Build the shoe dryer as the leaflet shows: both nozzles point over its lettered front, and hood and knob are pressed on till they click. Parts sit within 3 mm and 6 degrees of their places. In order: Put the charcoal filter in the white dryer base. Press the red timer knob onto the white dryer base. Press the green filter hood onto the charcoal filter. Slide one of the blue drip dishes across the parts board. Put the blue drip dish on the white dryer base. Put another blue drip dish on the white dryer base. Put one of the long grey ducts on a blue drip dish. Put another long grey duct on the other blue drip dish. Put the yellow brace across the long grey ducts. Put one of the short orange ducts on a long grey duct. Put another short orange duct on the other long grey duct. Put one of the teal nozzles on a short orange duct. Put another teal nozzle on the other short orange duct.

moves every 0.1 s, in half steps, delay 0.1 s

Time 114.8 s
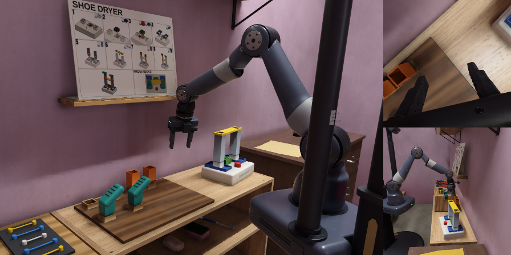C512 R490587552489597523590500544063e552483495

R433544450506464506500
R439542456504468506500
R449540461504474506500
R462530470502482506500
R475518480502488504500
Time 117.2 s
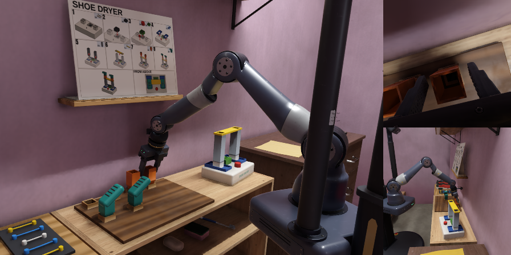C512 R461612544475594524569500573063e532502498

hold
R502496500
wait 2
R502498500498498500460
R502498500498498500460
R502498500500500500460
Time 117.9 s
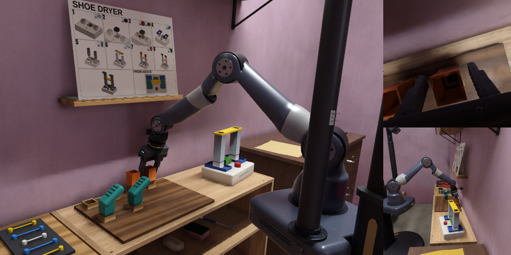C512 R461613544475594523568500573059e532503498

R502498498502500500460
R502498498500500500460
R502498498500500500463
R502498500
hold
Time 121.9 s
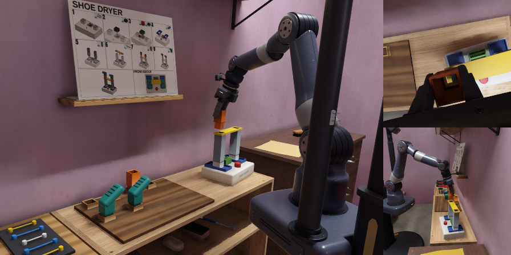C512 R532556581471594519557501582037e581472497

R506510504
hold
hold
hold
hold
hold
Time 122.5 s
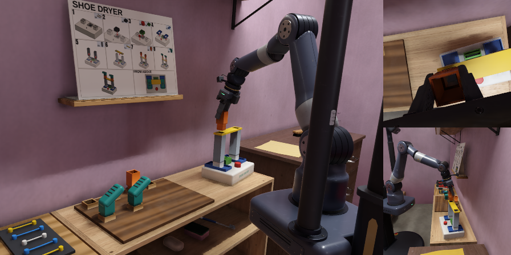C512 R534558582472594520557500582037e581472498

R500500498
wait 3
R504502498497500514500
R506506498496500526500
R508508501496500526500
R508510501495500520500
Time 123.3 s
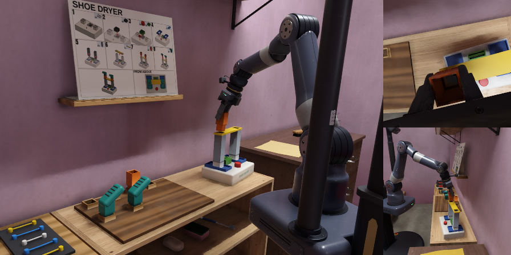C512 R534559582463591518557507582037e583472499

R510506501
R512502501
R502502500503500488500
R494506498504500476500
R488506495506500474500
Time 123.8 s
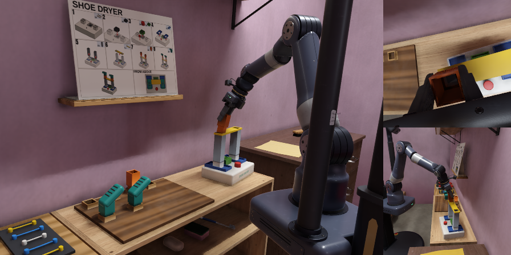C512 R536561583458589517556511582037e584473500

R488508497505502480500
R492512499503502490500
R498518498
R502520496
R502520498
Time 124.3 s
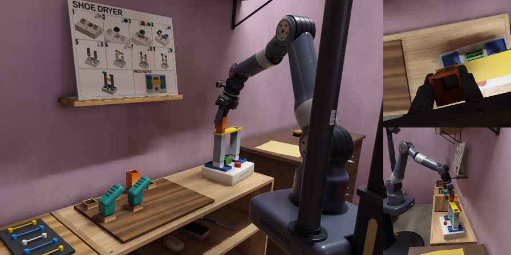C512 R533564582472594520558500582037e580474500

R502516500
R502512500
R502506498
hold
hold
R500504500500500500527
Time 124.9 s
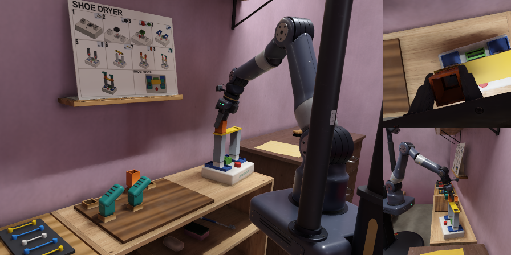C512 R533568582472594520558500582037e580474501

hold
hold
R502500498
hold
hold
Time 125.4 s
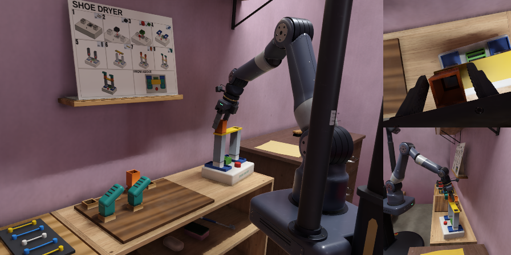C512 R533569582472594520558500582064e579475502

hold
hold
R502490500
R502474500
R502458498
R500444498
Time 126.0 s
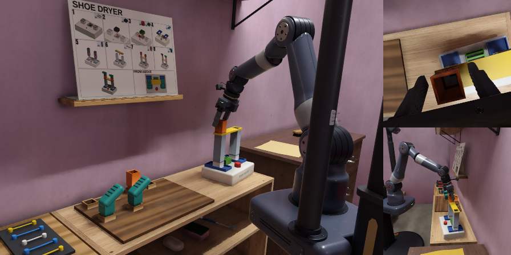C512 R533566582472594520558500582064e580474501

R494438494
R487446487
R474462474
R459480459
R444502448500502500500
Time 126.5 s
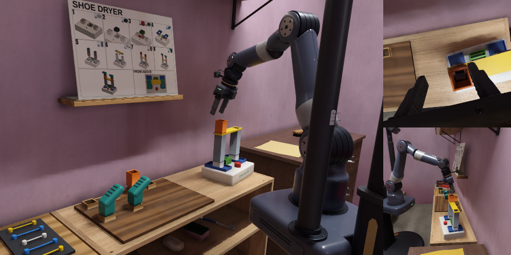C512 R528553578472594520558500582064e581471495

R434526444
R428540445500504500500
R430546440
R432548442500504500500
R428552445
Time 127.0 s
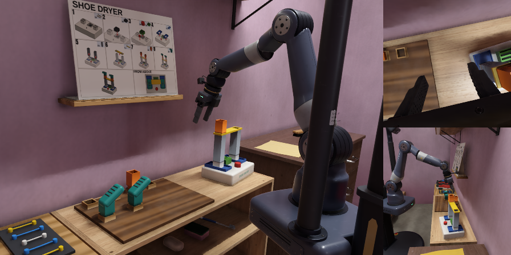C512 R510561563473594521560500580064e575471491

R428552447498504500500
R428554447500504502500
R430552448500504502500
R430552448500504500500
R428554447500504500500
